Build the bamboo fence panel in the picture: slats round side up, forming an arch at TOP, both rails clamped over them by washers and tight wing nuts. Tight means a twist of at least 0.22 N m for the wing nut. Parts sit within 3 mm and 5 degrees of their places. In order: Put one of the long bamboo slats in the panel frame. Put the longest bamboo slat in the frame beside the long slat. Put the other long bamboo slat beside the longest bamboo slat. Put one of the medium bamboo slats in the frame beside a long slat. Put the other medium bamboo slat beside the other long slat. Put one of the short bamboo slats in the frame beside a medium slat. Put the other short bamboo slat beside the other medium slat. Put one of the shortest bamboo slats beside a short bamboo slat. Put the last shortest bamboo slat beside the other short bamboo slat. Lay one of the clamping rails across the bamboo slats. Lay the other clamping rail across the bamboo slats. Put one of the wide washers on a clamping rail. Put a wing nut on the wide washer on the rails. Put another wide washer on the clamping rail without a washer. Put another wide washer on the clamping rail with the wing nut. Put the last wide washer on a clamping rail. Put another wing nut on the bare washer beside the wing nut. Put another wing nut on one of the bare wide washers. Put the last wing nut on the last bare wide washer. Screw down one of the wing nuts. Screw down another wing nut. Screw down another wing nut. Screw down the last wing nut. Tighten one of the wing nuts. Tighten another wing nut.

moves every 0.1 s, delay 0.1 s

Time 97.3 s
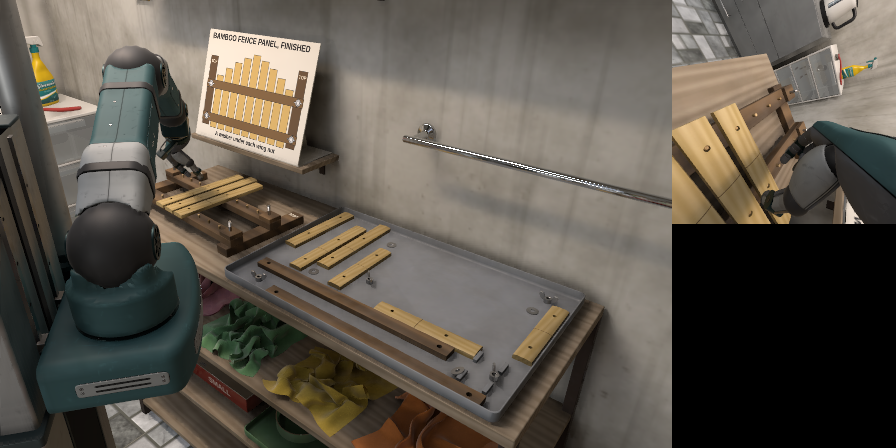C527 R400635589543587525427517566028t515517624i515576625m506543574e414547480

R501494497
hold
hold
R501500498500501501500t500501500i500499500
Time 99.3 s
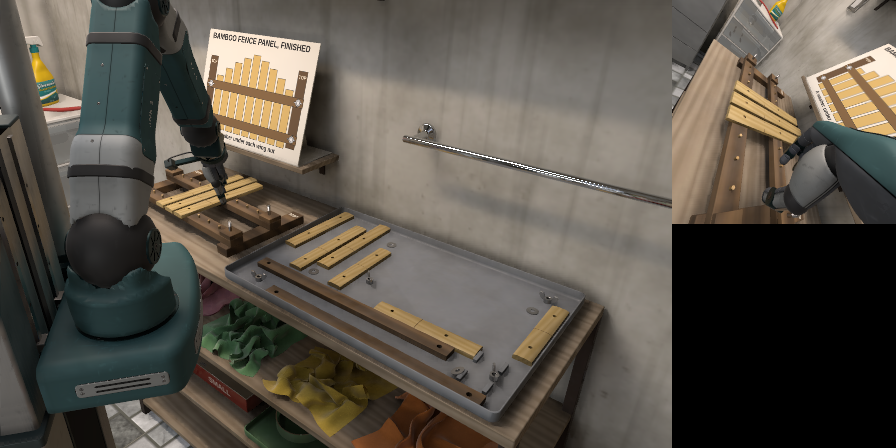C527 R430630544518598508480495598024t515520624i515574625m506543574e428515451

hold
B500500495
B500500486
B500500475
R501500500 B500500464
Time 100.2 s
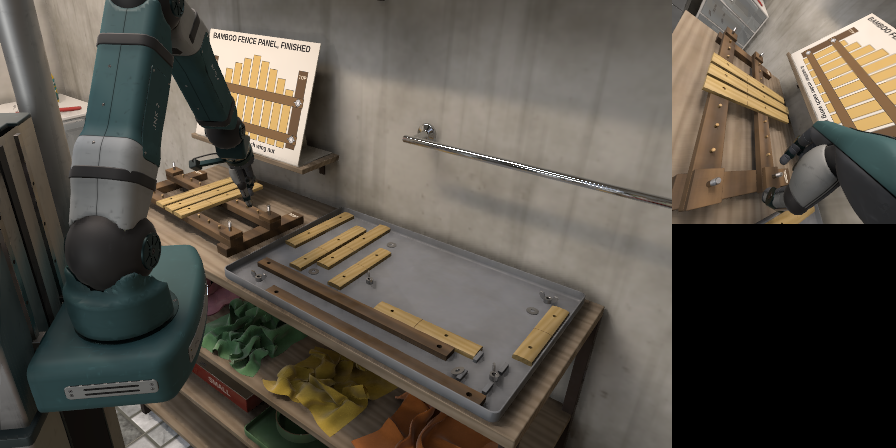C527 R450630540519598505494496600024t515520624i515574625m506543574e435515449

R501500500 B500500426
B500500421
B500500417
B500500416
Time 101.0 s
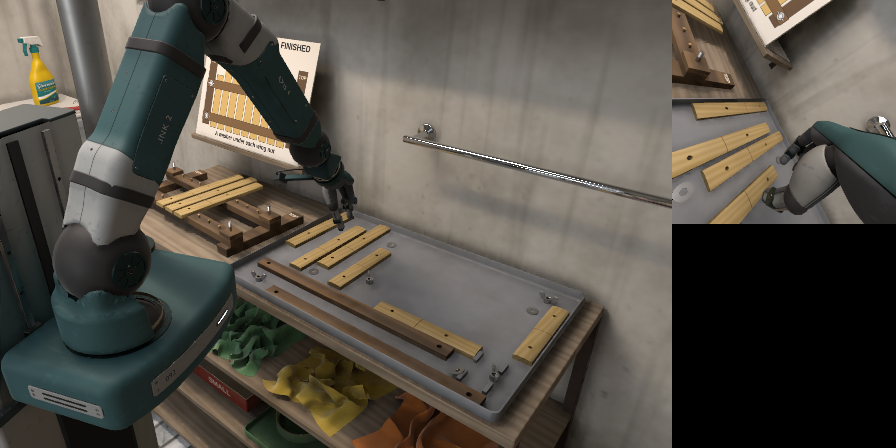C527 R503630512520598497536496593024t515520624i515574625m506543574e453515434

B500500426
B500500432
B500500440
B500500448
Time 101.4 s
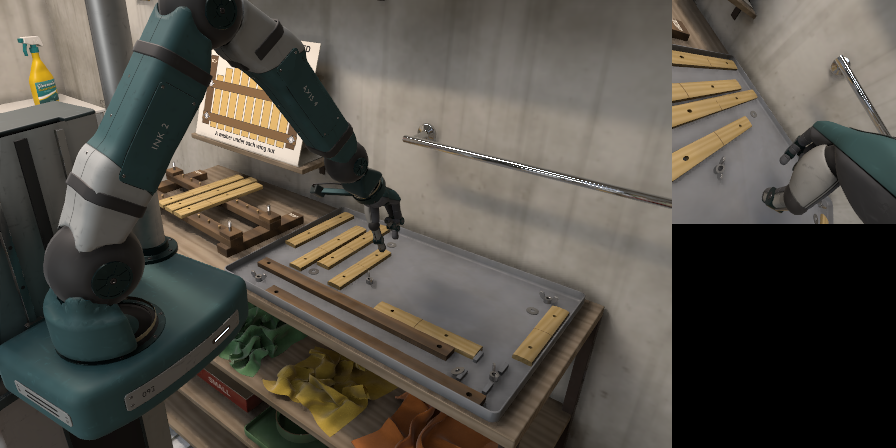C527 R528630486518598492557496582024t515520624i515574625m506543574e459515424

B500500457
R500499500 B500500466
B500500477
R499500501 B500500487
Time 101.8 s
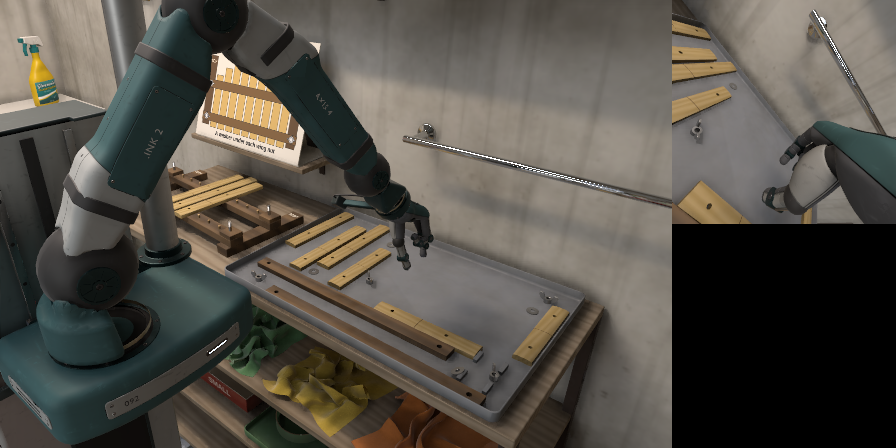C527 R537630472517598490567496575024t515520624i515574625m506543574e461515418

R499500501 B498500496
B493500500
B485500501
B477500501
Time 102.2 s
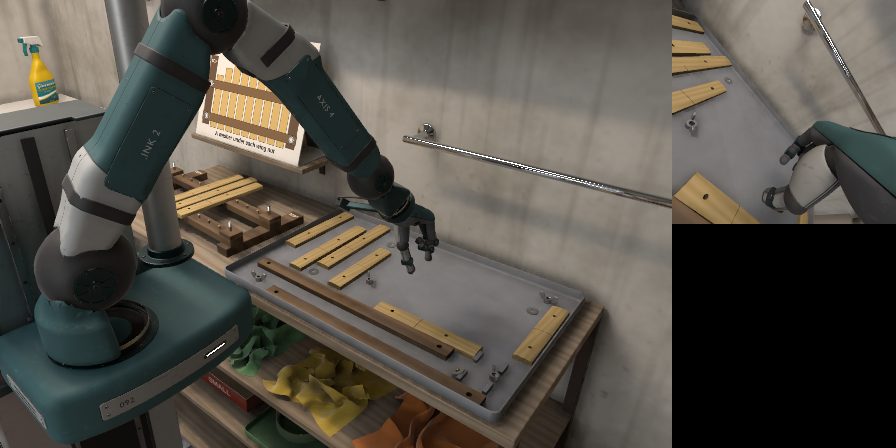C527 R539630468517598490569496572024t515520624i515574625m506543574e461515417

B468500500
B461500500
B454500500
B447500500
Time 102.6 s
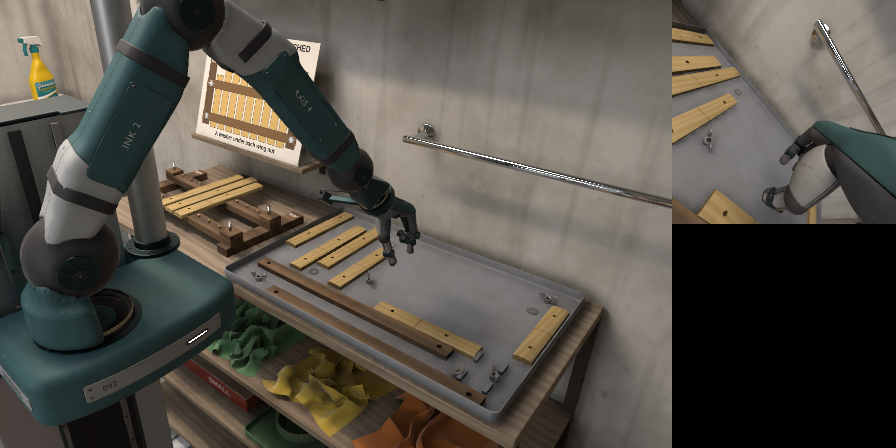C527 R529630476517598490569496572024t515520624i515574625m506543574e452515425

B441500499
B437500499
B432500500
B429500500
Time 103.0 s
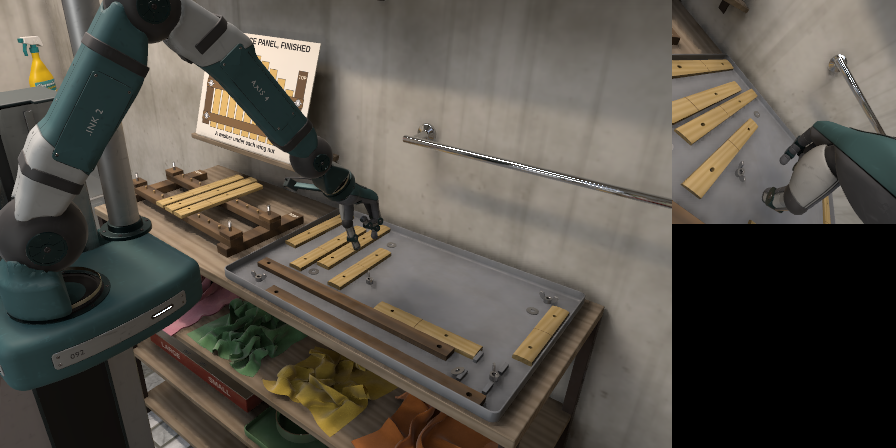C527 R511630492517598490569496572024t515520624i515574625m506543574e434515441

B427500499
B426500499
B425500499
B424500499
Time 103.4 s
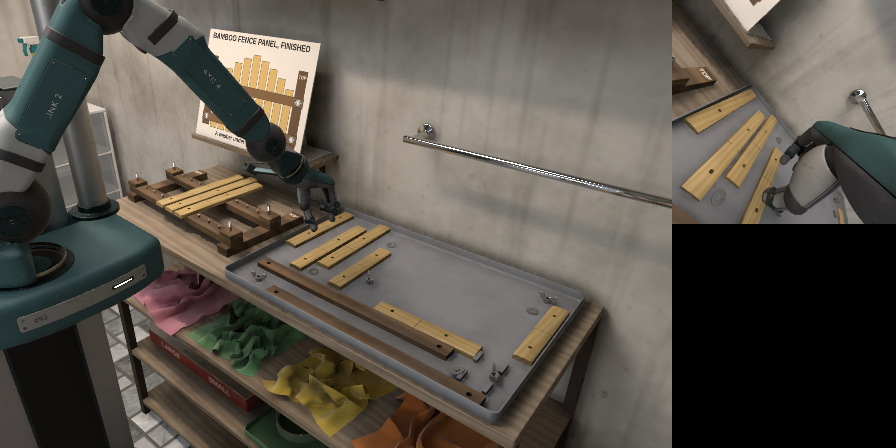C527 R489630511517598490569496572024t515520624i515574625m506543574e411515460

B426500499
B428500500
B432500500
B436500500
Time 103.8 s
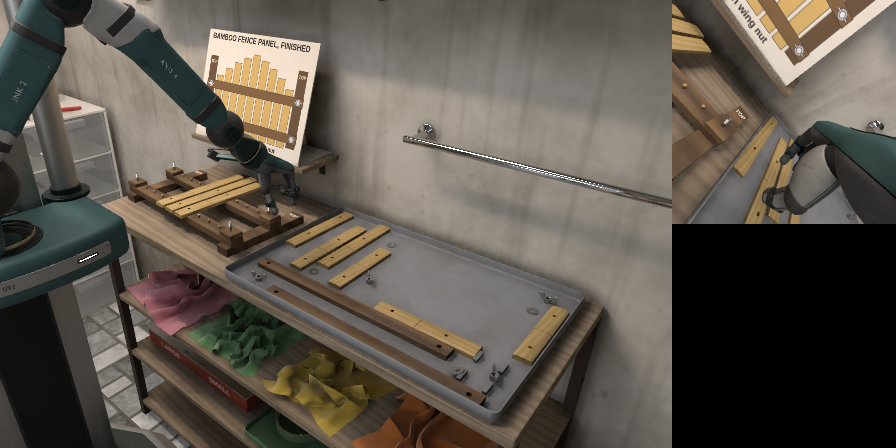C527 R466630531517598490569496572024t515520624i515574625m506543574e388515480

B441500499
B447500499
B453500499
B460500500
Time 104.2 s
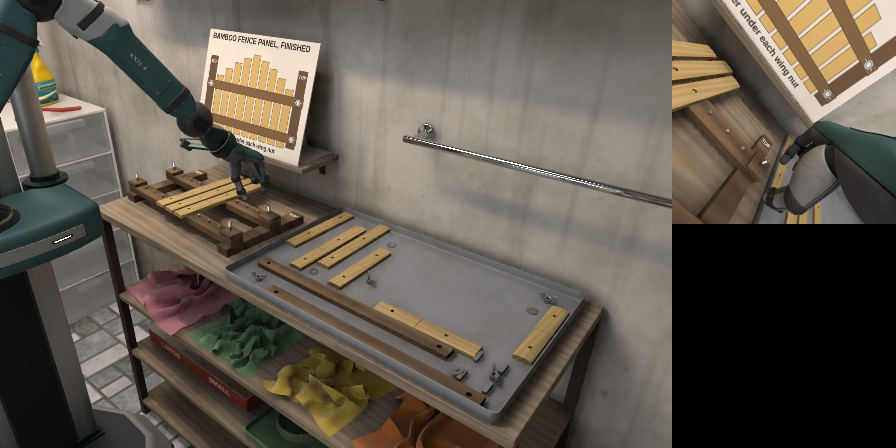C527 R447630547517598490569496572024t515520624i515574625m506543574e370515496

B467500500
B475500500
B484500500
B492500500
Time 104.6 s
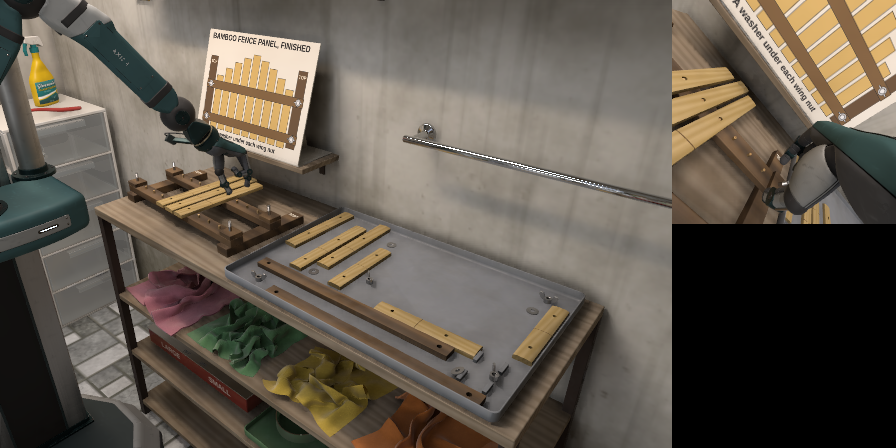C527 R436630557517598490569496572024t515520624i515574625m506543574e359515506

hold
hold
hold
hold
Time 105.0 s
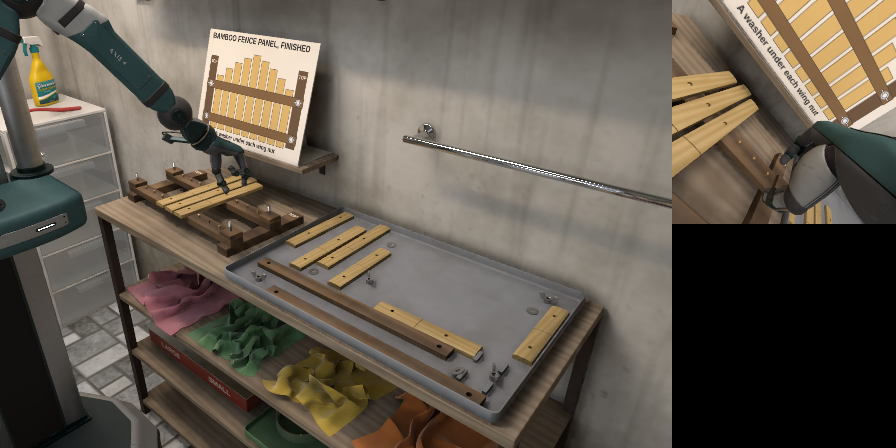C527 R435630558517598490569496572024t515520624i515574625m506543574e357515507

R511500496503506501500
R523500491506512502500
R535501486510518503500
R542501482512522504500
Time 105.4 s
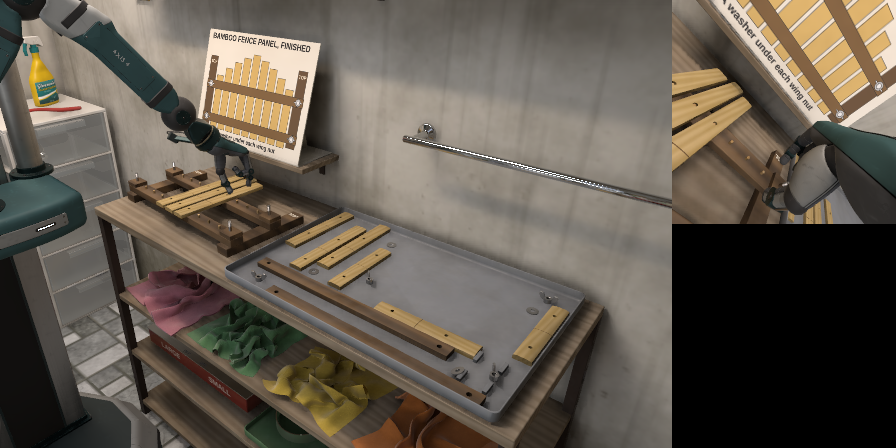C527 R439630557515599493575494566024t515520624i515574625m506543574e359516507

R547502480514524504500
R548503479514524503500
R549504479515523503500
R549505478515523502500
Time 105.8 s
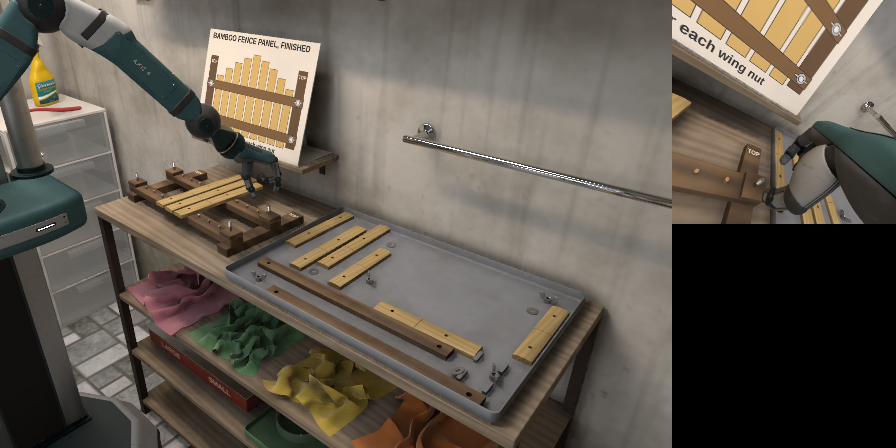C527 R455630551509599505591490541024t515520624i515574625m506543574e369522505

R549507478515523502500
R550508477516523502500
R550509477516522502500
R550511477517522501500
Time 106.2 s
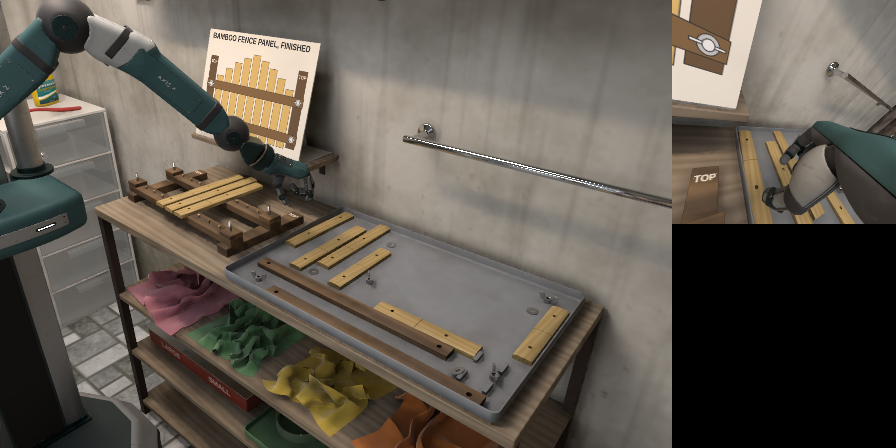C527 R475633544509597524599489507024t515520624i515574625m506543574e379531503

R550515477517522500500
R550519477517521500500
R543524480515518500500
R533525484512514500500
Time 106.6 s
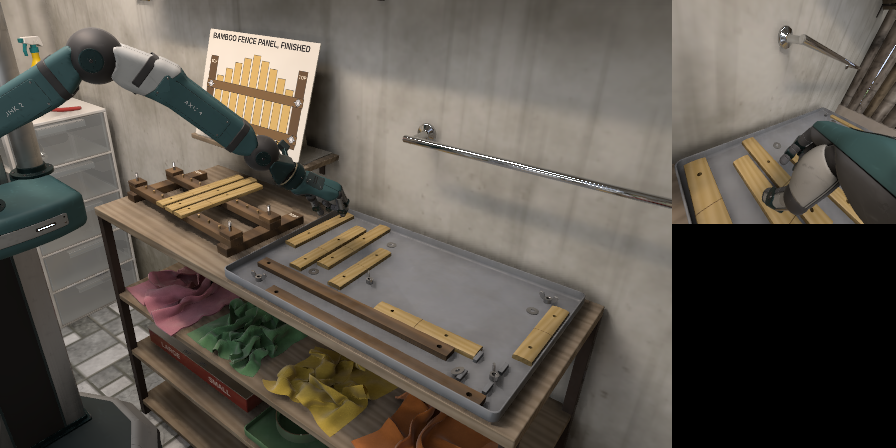C527 R496638536516589542596494474024t515520624i515574625m506543574e390545500

R521524489507509499500
R511520494504504499500
R504512497
hold
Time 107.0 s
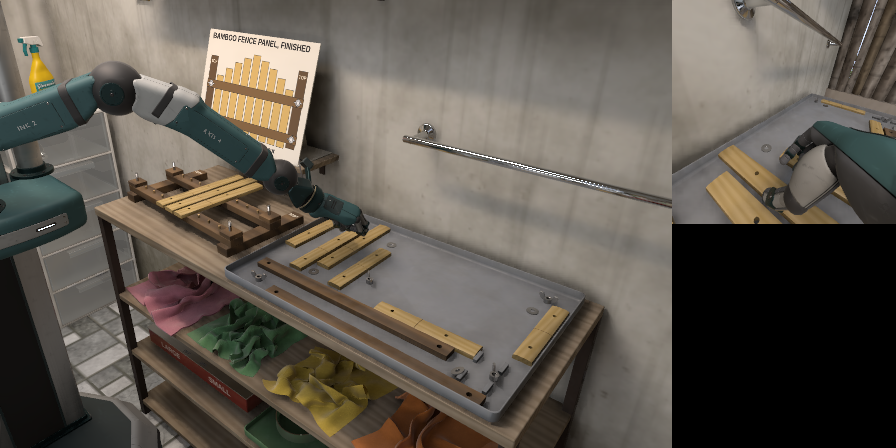C527 R508647532524582551591500458024t515520624i515574625m506543574e397557499

hold
R500500499500500500500
R500501499
R500508499
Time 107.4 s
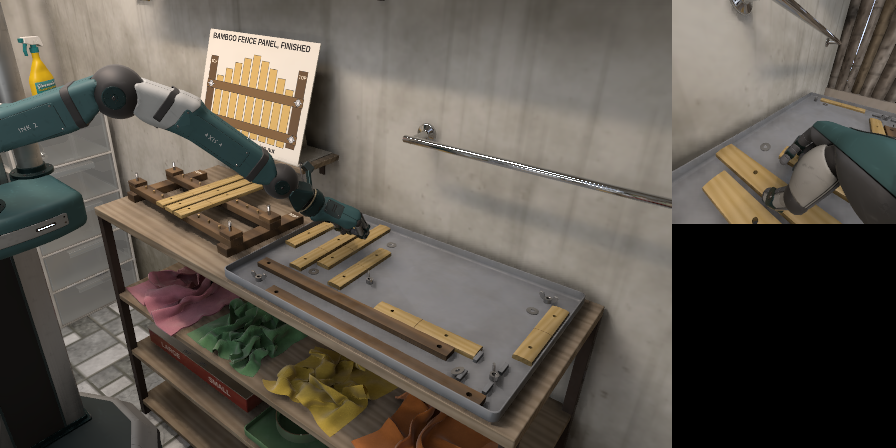C527 R509649531524582552590500457024t515520624i515574625m506543574e397558499

R500514499
R500517499
R500515499
R499511499
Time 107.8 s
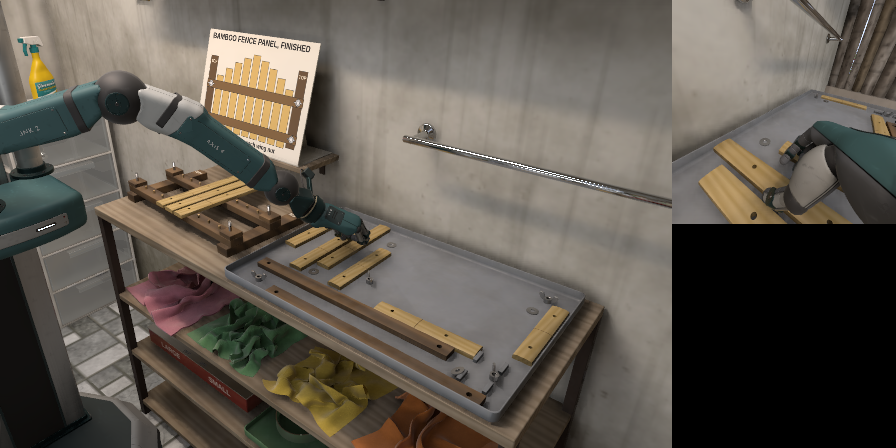C527 R509654531524582552590500457024t515520624i515574625m506543574e398561499

R499507500
R500504500
R500502500
hold
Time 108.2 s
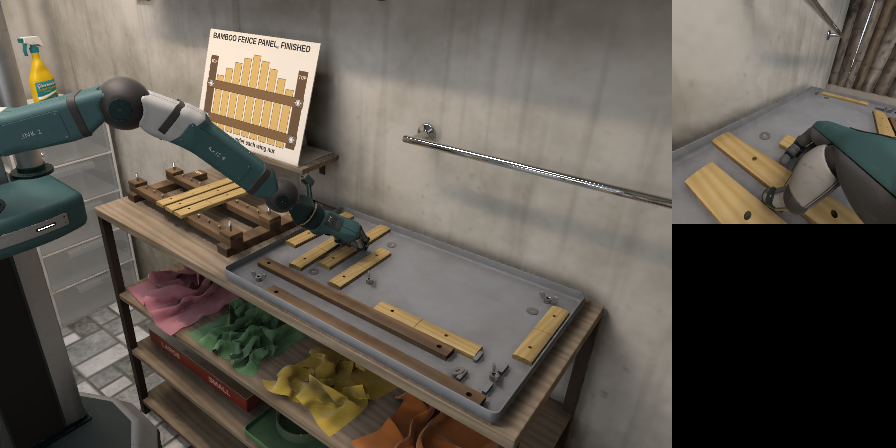C527 R509657531524582552590500457024t516520624i515574625m506543574e399564499

Rt499506500i500496500
hold
Ri500496500
Rt499503499
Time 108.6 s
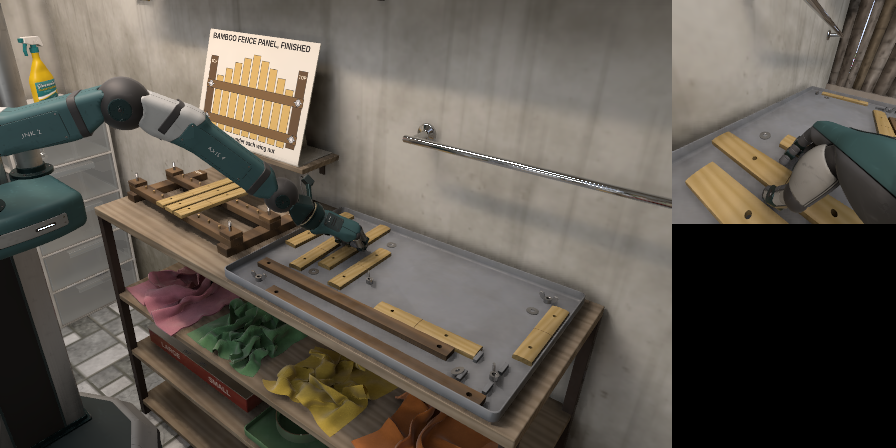C527 R508657531524582552590500457020t516522625i515572625m506543574e399564499

Rt500510498i501491498m500500498
R501500499t500517496i502484496m500500497
R500497499t500518495i502482495m500500497
R500492500t500518495m500500497
R500486500t501512497i501488497m500500497
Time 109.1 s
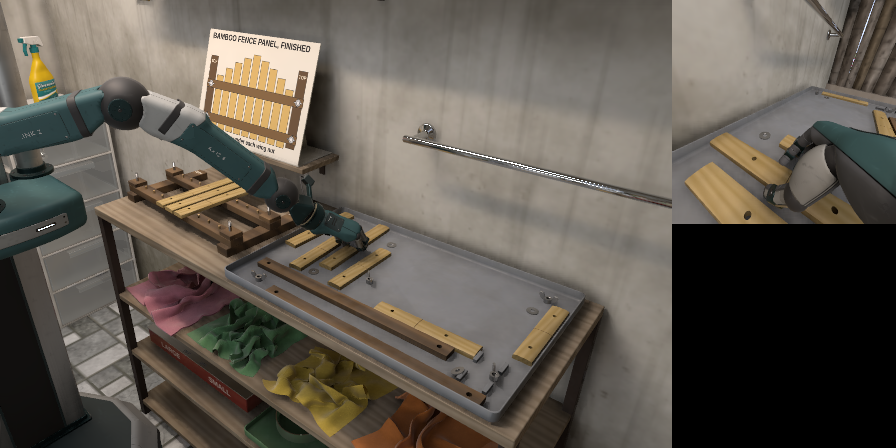C527 R509657531524582552590500457018t515524624i515571625m506543571e399563499

R500482500t501507499i501492499m500500497
R498478498500501500500m500500497
R488472488501502500500m500500497
R477467478500503500500m500500497
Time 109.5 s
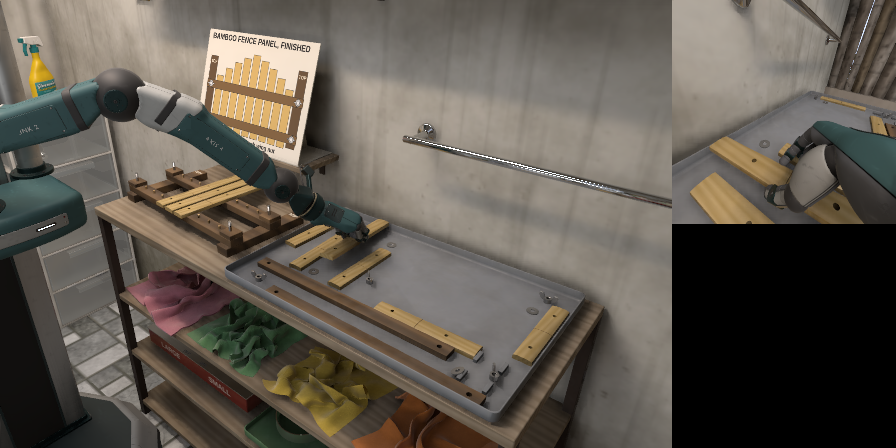C527 R509651531525582552590500457018t515524624i515571625m506543568e397559499

R468465473500503500500t502509498i501491498m500500497
R464468474500503500500t502511498i501489498
R461473476500503501500t502513497i502487497m500501498
R457476477500503501500t502514497i502486497
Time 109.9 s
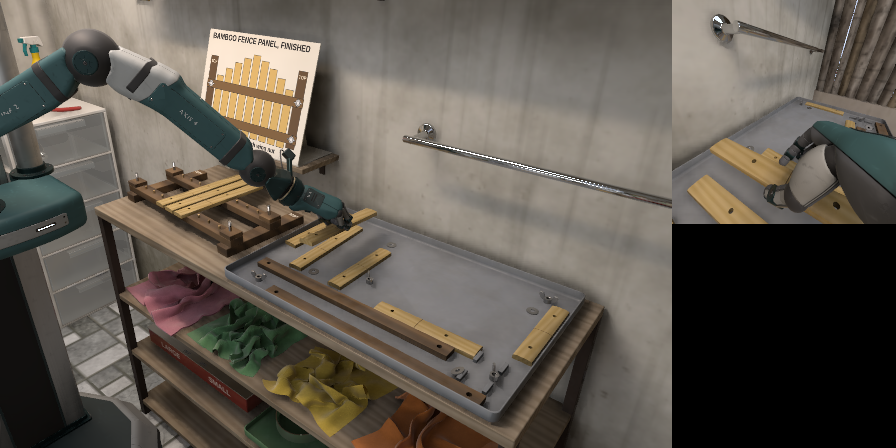C527 R497637521528582551588500453018t516524624i515571625m506543564e389540494

R454479478t501516496i502484496m500501499
R453483480500502501500t502518495i502482495
R456489484500502501500
R462493488
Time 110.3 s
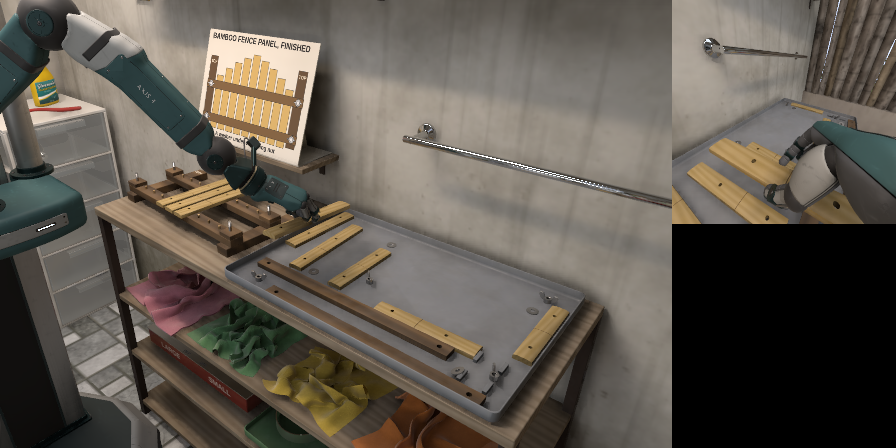C527 R479628511529582550586500449018t516524624i515571625m506545563e376524489

R470496492t502517496
R479498495
R489500497500500501500t501514497i502485497
R496500499t501509498i501491498
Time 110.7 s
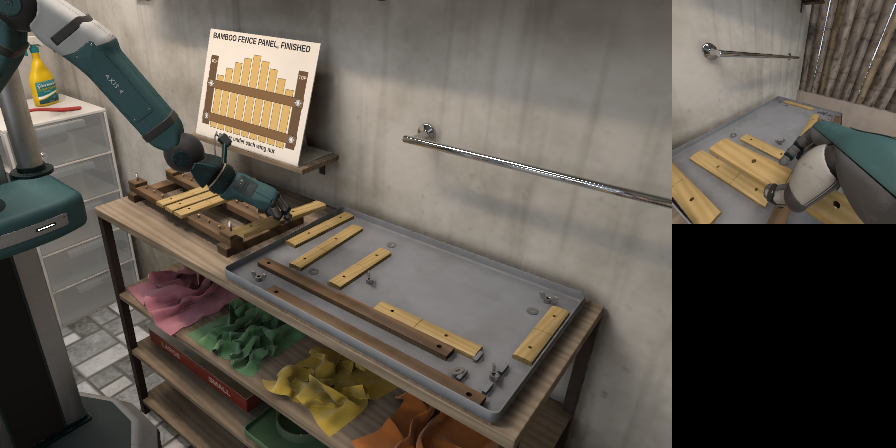C527 R466626507530582549586500448018t516525624i515570625m506545563e368517488

Rt501507499i501493499
hold
hold
Ri501492498 B495500500
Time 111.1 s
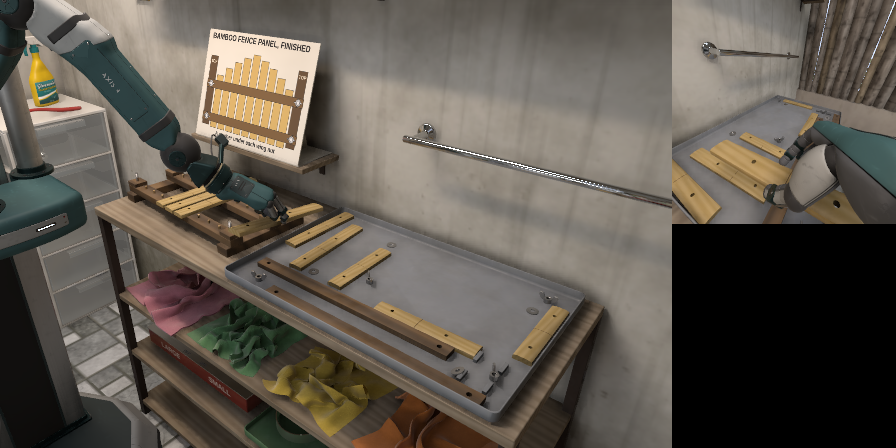C527 R465626507529582549585500448019t516524624i515571625m506545563e368517488

B488500501
B478500501
R499499501500500499500 B470500502
B461500503
